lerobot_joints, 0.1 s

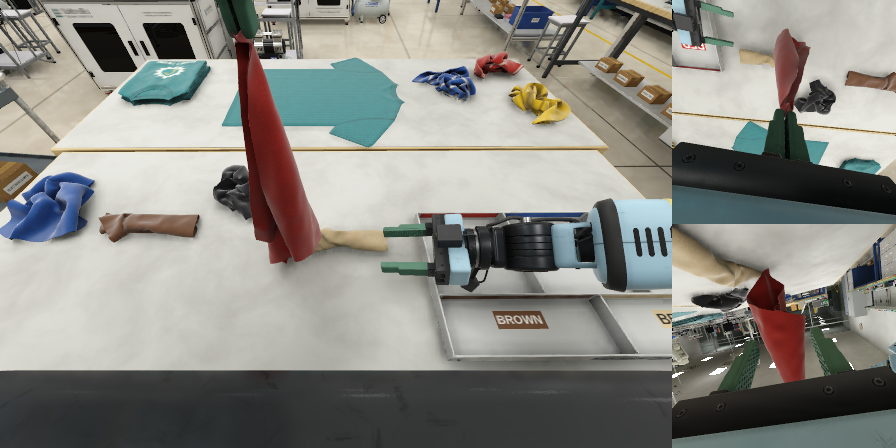R joints 120 56 -133 120 38 22 31, 411 -94 970, 16 95 -27, -99 16 0, 63. L joints 146 24 -82 91 113 -104 64, 446 84 1290, 21 -3 -98, 14 99 -1, 2. Torso joints 453. Base. Head 0 52. Camera 161 0 1361, 62 0 -79, 0 -100 0
{"right_j1.pos": 119.6, "right_j2.pos": 55.5, "right_j3.pos": -133.3, "right_j4.pos": 120.3, "right_j5.pos": 38.0, "right_j6.pos": 21.6, "right_j7.pos": 31.0, "right_grip.pos": 57, "left_j1.pos": 146.1, "left_j2.pos": 23.8, "left_j3.pos": -82.5, "left_j4.pos": 90.5, "left_j5.pos": 112.6, "left_j6.pos": -104.0, "left_j7.pos": 63.8, "left_grip.pos": 2, "t1.pos": 452.7, "forward.pos": 0.0, "left.pos": 0.0, "turn_left.pos": 0.0, "pan.pos": 0.0, "tilt.pos": 52.0}

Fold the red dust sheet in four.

{"right_j1.pos": 123.3, "right_j2.pos": 46.2, "right_j3.pos": -136.3, "right_j4.pos": 109.9, "right_j5.pos": 28.6, "right_j6.pos": 29.2, "right_j7.pos": 44.3, "right_grip.pos": 63, "left_j1.pos": 146.4, "left_j2.pos": 23.8, "left_j3.pos": -82.9, "left_j4.pos": 90.3, "left_j5.pos": 112.9, "left_j6.pos": -103.8, "left_j7.pos": 63.6, "left_grip.pos": 0, "t1.pos": 453.2, "forward.pos": 0.0, "left.pos": 0.0, "turn_left.pos": 0.0, "pan.pos": -0.1, "tilt.pos": 52.0}
